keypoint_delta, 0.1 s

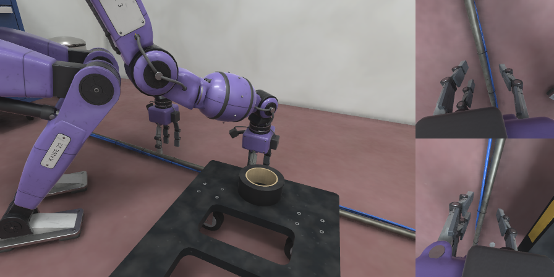R 174 475 697, 4 100 9, -44 10 -89, 62. L -155 474 864, 0 100 0, -44 0 -90, 70. Camera 555, 1 45 89, 100 -3 0

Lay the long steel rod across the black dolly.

R501530502502499503504502503 L499530501501500500501499500
